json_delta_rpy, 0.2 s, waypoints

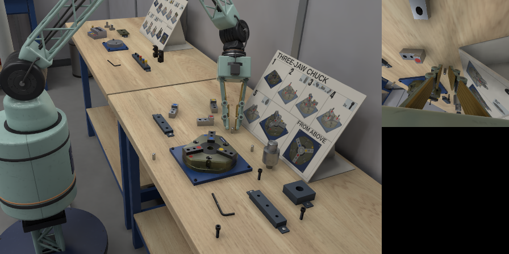R 692 -284 29, -23 -53 -82, 92 -40 0, 24. Base. Camera 53 -1352 717, 35 79 -50, 92 -39 3

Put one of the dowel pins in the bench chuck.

{"arm": {"position": {"x": -0.2, "y": -0.1, "z": -0.4}, "rotation": {"roll": -0.1, "pitch": -0.2, "yaw": 0.0}, "grip": 0.16}, "base": {"forward": -0.1, "left": 0.0, "turn_left": 0.0}}
